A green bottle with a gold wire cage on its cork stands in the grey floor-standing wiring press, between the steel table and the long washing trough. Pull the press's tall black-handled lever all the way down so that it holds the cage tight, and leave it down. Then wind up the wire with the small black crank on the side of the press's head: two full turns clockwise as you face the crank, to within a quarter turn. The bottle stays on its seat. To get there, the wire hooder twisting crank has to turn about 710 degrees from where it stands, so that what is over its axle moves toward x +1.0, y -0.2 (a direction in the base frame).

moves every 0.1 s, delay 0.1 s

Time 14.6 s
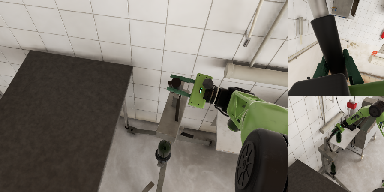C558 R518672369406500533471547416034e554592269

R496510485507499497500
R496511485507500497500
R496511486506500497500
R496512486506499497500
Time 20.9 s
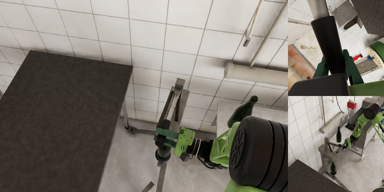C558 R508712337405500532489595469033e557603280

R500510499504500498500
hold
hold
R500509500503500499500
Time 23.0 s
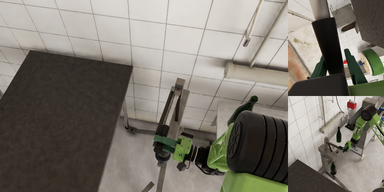C558 R507723334405500532495599488041e559611288

hold
R498513500501500499500
hold
hold
hold
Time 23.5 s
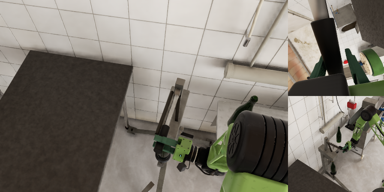C558 R507723334405499532495599488044e559611288

R498506501498500500533
R499500502496500500500
R501495502497500500500
R505492498499500500500
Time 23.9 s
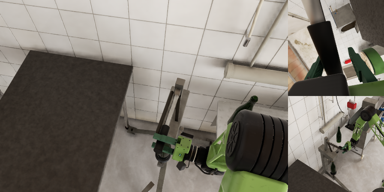C558 R507723335405500532494598484066e559611288

R511497497
R516501496
R524500491
R531500488
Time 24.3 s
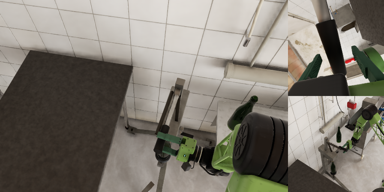C558 R511722334405500532494598483077e562610285

R538501487
R539501487
R525500491
R508501497
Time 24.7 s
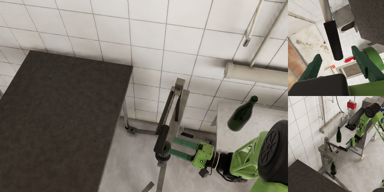C558 R526722328405500532494598483077e574610281

hold
hold
R505509503499502500500
R507519506499504500500
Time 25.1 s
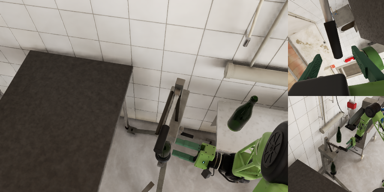C558 R528722328405500532494598483077e576610280

R510527508499506499500
R510530509499507499497
R512532510499508499500
R513536512498508498496
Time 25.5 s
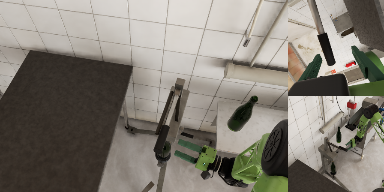C558 R532734331409501541494598482075e580617285

R514538512498509498500
R515539513499510498500
R517541515498510498500
R518541516498511498500
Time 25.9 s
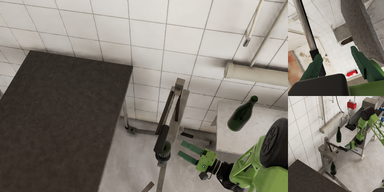C558 R538748336414504551494598481073e586630292

R518541516498511498500
R518542516498511498496
R519541516498511497500
R520539516498511497496
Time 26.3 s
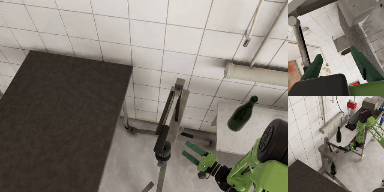C558 R546768344424508565493598479069e592645299

R520538517498511498500
R520539518498511498500
R519537517498511498500
R519534516498510498500
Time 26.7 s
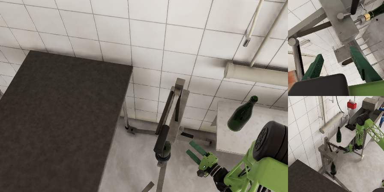C558 R555784351436513575493597478068e596659304

R519532516498510498500
R518530515499509498497
R516526514499508498500
R515524512498508499500
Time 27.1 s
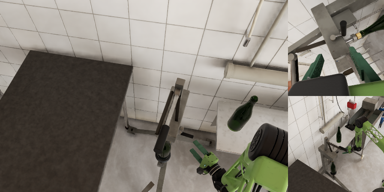C558 R563798358446516583492597477065e598671308

R514520510499507499500
R511517509499506499500
R507510506499504499500
hold
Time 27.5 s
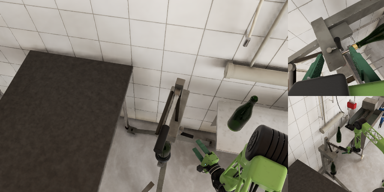C558 R568806362454518587492597476065e599678310

hold
hold
R497501505500500500497
R495502510500500500493
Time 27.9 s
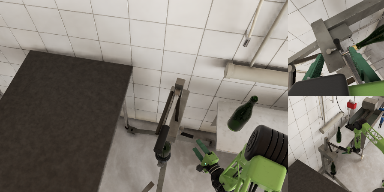C558 R568806362455518587492597476065e598679310

R493504514
R493505516500500500496
R492505518
R491504520500500500496
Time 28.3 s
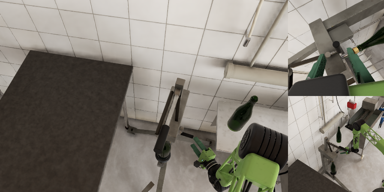C558 R566807368455518587492597476054e594680313

R491504520
R492504520500500500496
R492505518
R492504517
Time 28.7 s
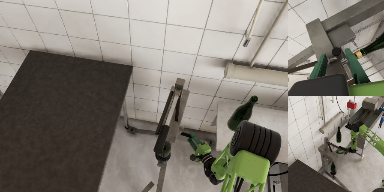C558 R561810377454518587492597476046e588682316

R494504514
R495503511
R497502506
R498501502500501500497
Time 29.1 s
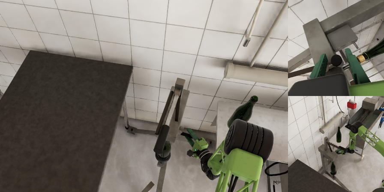C558 R559811382454518587492597476046e584684318

hold
R500500500500500500470
hold
hold
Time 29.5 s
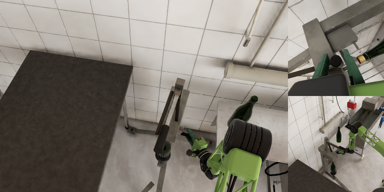C558 R558811383455518587492597476029e583684319

hold
hold
hold
hold
R501497500500500500490
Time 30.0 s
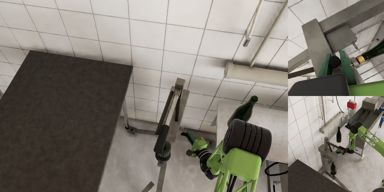C558 R558812383455518587492597476019e583685319

hold
hold
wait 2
R500497498
R500496496
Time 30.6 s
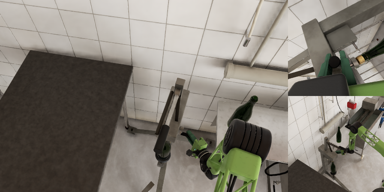C558 R558812383455518587492597475019e583685319

R498495492
R497493489
R497491488
R497489489
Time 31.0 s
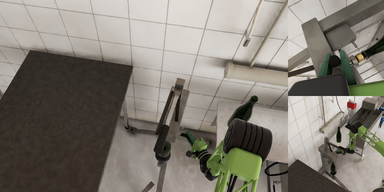C558 R558811381455519587492596475019e583684318

R498486490
R498484492501500500504
R499482495
R500480497
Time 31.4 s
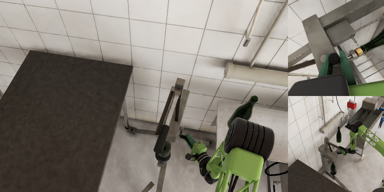C558 R556809377455520587491596474018e583680317

R501479501503500499490
R502479505
R502480508
R502484509501500500494
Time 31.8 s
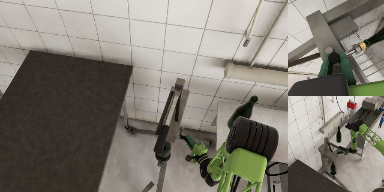C558 R555803373455519587491596474019e583674316

R503483511
R503483512
R504486513
R503489511
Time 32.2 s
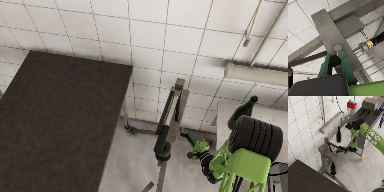C558 R556796374455519587491596474019e582668314

R503491510
R503489513
R504490515
R504493515501500500490
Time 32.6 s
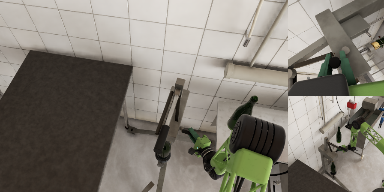C558 R558791379455519587492596475019e582664313

R503495515
R504497515
R503499513
R504500516502501499500
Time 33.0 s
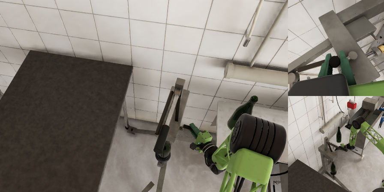C558 R559790384454519587492596475018e581663312

R504502517
R504503517
R504505516
R503506514
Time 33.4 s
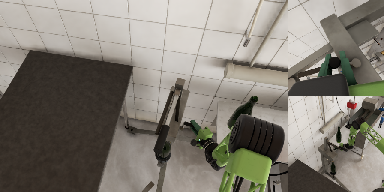C558 R561790389455519587492596475019e581665313

R501505509
R500502505500500500504
hold
hold
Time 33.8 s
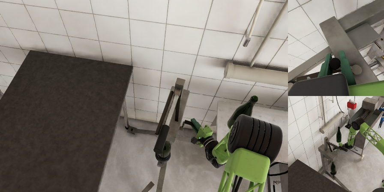C558 R562792392455519587492597475018e581667314

hold
hold
R501505507
R502509510
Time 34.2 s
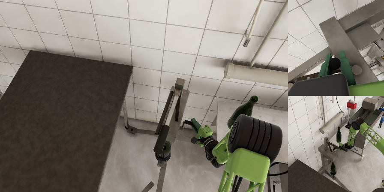C558 R562792392455519587492596475018e581667314

R502513510
R501514508
R500515505501500500490
R499517502
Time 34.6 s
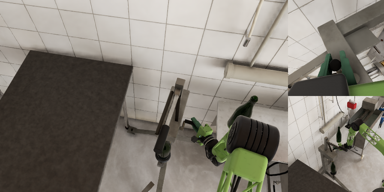C558 R563797396455518587492597476019e582672315

R498518499
R497518496
R497517494
R496518493
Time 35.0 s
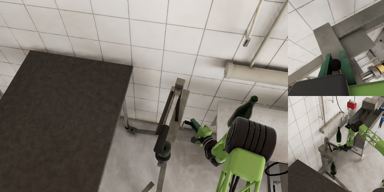C558 R563802396454518587492597475019e583677317

R495516491
R495514490
R494512489
R494511488500500500504
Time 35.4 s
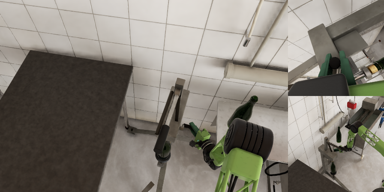C558 R562808393455518587492597476018e583682318

R493510487
R493509486
R493506486
R493504485501500500490
